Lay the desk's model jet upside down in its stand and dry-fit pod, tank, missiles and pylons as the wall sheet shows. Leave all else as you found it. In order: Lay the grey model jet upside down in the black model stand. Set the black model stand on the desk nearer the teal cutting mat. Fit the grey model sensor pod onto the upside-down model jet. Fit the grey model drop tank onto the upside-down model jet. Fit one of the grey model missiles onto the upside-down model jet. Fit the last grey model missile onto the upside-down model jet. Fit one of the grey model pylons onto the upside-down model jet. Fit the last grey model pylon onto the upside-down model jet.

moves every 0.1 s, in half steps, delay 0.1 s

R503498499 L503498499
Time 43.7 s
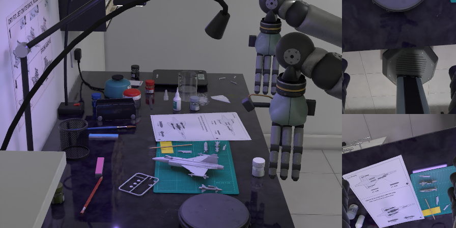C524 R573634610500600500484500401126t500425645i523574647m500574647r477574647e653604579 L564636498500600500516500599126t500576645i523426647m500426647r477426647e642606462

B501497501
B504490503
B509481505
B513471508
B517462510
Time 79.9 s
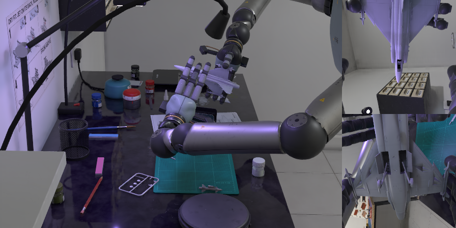C524 R539634605470540413487588545114t500431645i523563647m500563647r477566646e595583733 L517634592532477592469589533124t500572646i523398630m500430647r477398629e571617493

R495512526528504486500 L501524492477496566500t500490499m500510499
R495514526528504486500 L502524494476500568500t500492499m500510499
R493512525528504486500e475460481 L501522496476504568500t500494499m500510499
R494510523528504486500 L499520496477510566500t500494500m500510500
R494512523528504486500 L500520494477516566500t500494500m500511500
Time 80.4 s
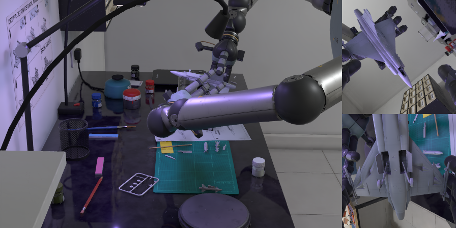C524 R537638613474565428500574567114t500431645i523563647m500563647r477566646e590573729 L517642591533518593420557517096t500559645i523398630m500446646r477398629e566593490

R496514524528504486500 L499520496476520564500t500492500m500511496
R497512522528504486500 L499520496476522562500t500491500m500512492
R495512521528506486500 L501522496474526561500t500491500m500511488
R495512521529506489500 L501522496473530558500t500491498m500510488
R494514523529504489500 L501520498472536556500t500491494m500510492e485438548
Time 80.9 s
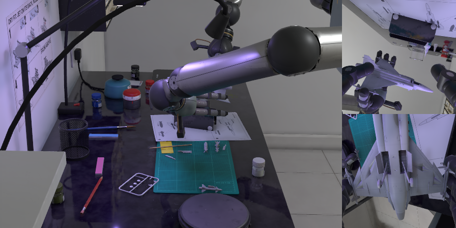C524 R535643620481584449512554583114t500431645i523563647m500563647r477566646e582564721 L516650589528556578405507530067t500549645i523398630m500465636r477398629e562569498

R494514523527504488500 L501520498473540554500t500491491m500510496e488452547
R494514523527506488500 L501520498472542550500t500491489m500510499e487462549
R495512521529506489500 L501520496469546546500t500491488m500505499e485468554
R497514522529506489500 L501520498468548542500t500491492m500505500e484476558
R494514523529506489500 L503524499469550540500t500492496m500504500e483484560
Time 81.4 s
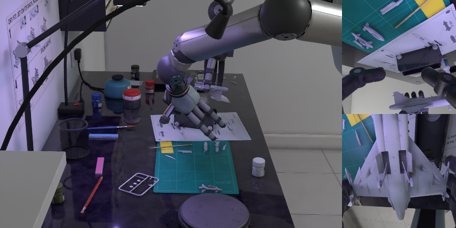C524 R533647627490596474521528594115t500431645i523563647m500563647r477566646e573557708 L515656588520585548429478567039t500534631i523398630m500478630r477398629e559559511

R495514521529506491500 L502524501467552535500t500493499e483488566
R497518520529506491500 L500524500466554531500t500494500e484490577
R500526517522504493500 L500524500464554525500t500493501e485494586
R500534511512502496500 L502524501462554523500t500495500e485502590
R500542506 L503528503466550518500t500496500e490506583
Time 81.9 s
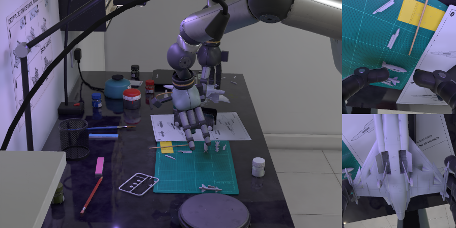C524 R532654633497600497527504596115t500431645i523563647m500563647r477566646e566555696 L515664586507599511477491597025t500524629i523398630m500481631r477398629e555556530

R501544503502500501500 L504532501472542514500t500500499m500503499r500501501e490518571
R503528499 L502540501483524507500t500498498i500502501m500506497r500503503e489532543
R501508496 L500542500t500499500i500499499m500499500r500499500
L503528499i500498498
Lt500499501i500497497r500499499
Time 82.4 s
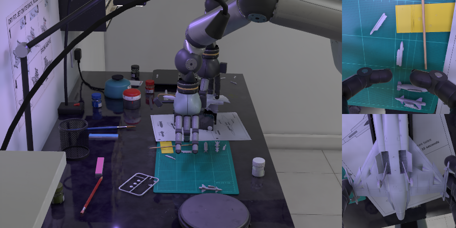C524 R531661634498600498527502596115t500431645i523563647m500563647r477566646e564558695 L515674586501600493503507600020t500521628i523401632m500484629r477397629e553562540

Li500496497
hold
Li500497497r500498498
Li500499499
R501496498 L501498498
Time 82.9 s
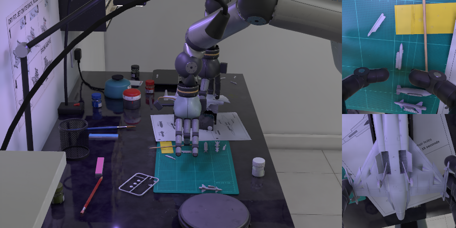C524 R532661634497600498527503596115t500431645i523563647m500563647r477566646e564558695 L515674587500600493502507600022t500520629i523397629m500481630r477399631e553562540

L501498498r500497497
hold
hold
R501514496502500501500
R500528494
R500528494 L501500498
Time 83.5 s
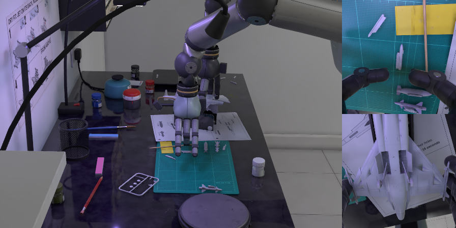C524 R531663633497600499527502596115t500431645i523563647m500563647r477566646e563560694 L515674587500600493502507600022t500520629i523397629m500481630r477399631e553562540

R503520497
R504514499
R502512501
hold
R503500499
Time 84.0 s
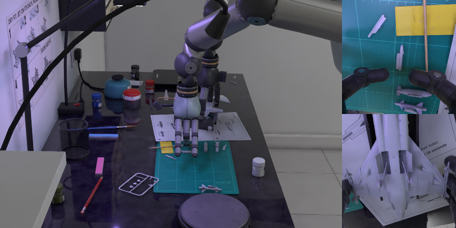C524 R531669633497600499527502596115t500431645i523563647m500563647r477566646e562562693 L514674587500600493502507600022t500520629i523397629m500481630r477399631e553562540

hold
R503498499
hold
Rt500506502i500497501m500497501
Rt500502500i500499500m500499500r500498500
Rt500499500i500501500m500501500r500501500
hold
Ri500501500m500501500r500501500
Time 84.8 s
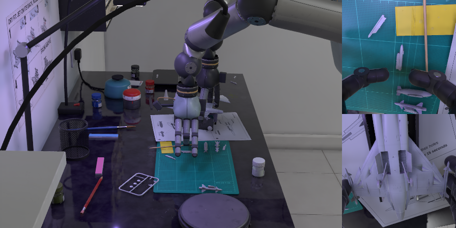C524 R531669633497600499527502596118t500429644i523565647m500564647r477568646e562562693 L514674586500600493502507600022t500520629i523397629m500481630r477399631e553562540

Rt500499500i500501500m500501500r500501500
Rt500497500i500503500m500503500r500503500
Rt500497501i500507500m500507500r500506500
Rt500496500
Ri500505500m500506500
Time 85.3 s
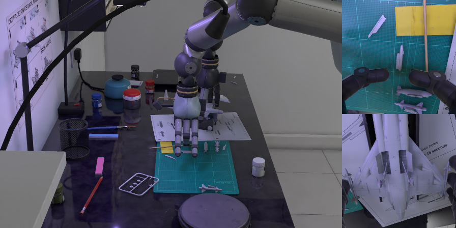C524 R531669633497600499527502596126t500425644i523572646m500573646r477574646e562562693 L514674586500600493502507600022t500520629i523397629m500481630r477399631e553562540

Rt500499500i500503500m500503500
hold
Lt500498500m500501500r500498498
L503506499t500499500
L503514497t500498499i500502502m500504499r500499499
L502522494499498502500t500499500i500501500m500501500r500498498e494526498
L502526494t500500499e492540493
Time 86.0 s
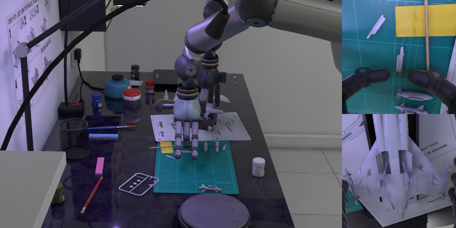C524 R531669633497600499527502596126t500424645i523574646m500574646r477574646e562562693 L514677586500600493502507600018t500519629i523398630m500483630r477400632e552565540

R503492499e500490494 L502524494t500497499i500501501m500504499r500498498
R503484497e501486492 L501518496t500499500i500498499m500501500r500497497
R501470496 L503508499m500501500
R501456498 Lt500497499i500503502m500505498r500498498
R503440499 L503498499t500500501i500501500m500500501r500496497
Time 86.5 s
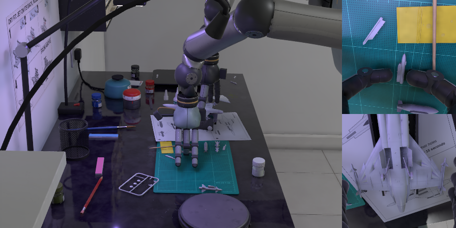C524 R531663633497600499527502596126t500424645i523574646m500574646r477574646e563558693 L514682586500600493501507600014t500517628i523398630m500486629r477402633e551569539

R504434499 Lt500498499i500501501m500504499r500497497
R504456499 Lt500500501i500498498m500498502r500496496
Lm500498501
Li500499499
hold
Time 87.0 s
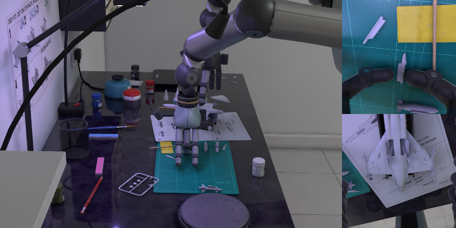C524 R532654633497600499527502596126t500424645i523574646m500574646r477574646e565554694 L514682586500600493501507600014t500517629i523398629m500486630r477398629e551569539

hold
hold
hold
L503498499
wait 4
L503500499
L503502499
L503502499t500498500m500502500
Lt500494500m500505500
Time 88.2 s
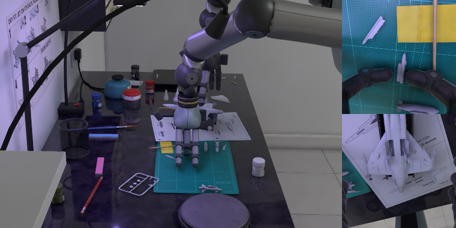C524 R532654633497600499527502596126t500424645i523574646m500574646r477574646e565554694 L515682586500600493501507600014t500517629i523397629m500485631r477397629e551569539

hold
Lm500505500
Lt500496500m500505500
Lm500505500
L503500499t500501500m500501500
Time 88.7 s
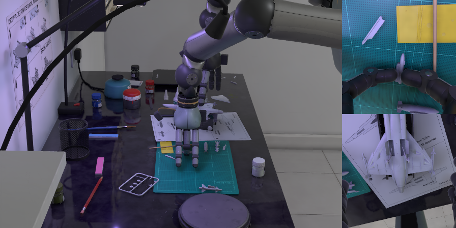C524 R532654633497600499527502596126t500424645i523574646m500574646r477574646e565554694 L515682586500600493501507600003t500511629i523397629m500491631r477397629e551569539

Lt500500498i500503503m500504497r500503503
Li500506505r500504504
Lt500498499i500506505m500504497r500506505
L503500499i500505504m500504498r500506505
Li500505504
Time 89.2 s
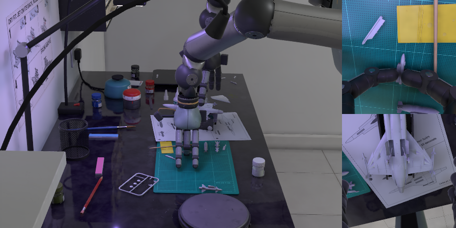C524 R532654633497600499527502596126t500424645i523574646m500574646r477574646e565554694 L515682585500600493501507600002t500511628i523403633m500492631r477402633e551570539

L501502498i500505504r500504503
hold
L503500499
Lt500498500i500500499r500502501
hold
